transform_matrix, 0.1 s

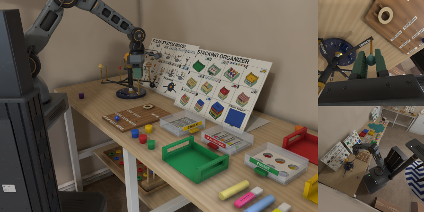R 272 -428 923, 0 0 -100, -100 4 0, 20. Base. Camera -1048 -607 1285, 93 6 -37, 5 -100 -2
matrix: -0.044 -0.999 0.000 0.272 -0.999 0.044 0.000 -0.428 0.000 0.000 -1.000 0.923; gripper: 0.020
base: 0.000 0.000 0.000

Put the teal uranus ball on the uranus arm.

matrix: -0.044 -0.999 0.000 0.272 -0.999 0.044 0.000 -0.428 0.000 0.000 -1.000 0.920; gripper: 0.015
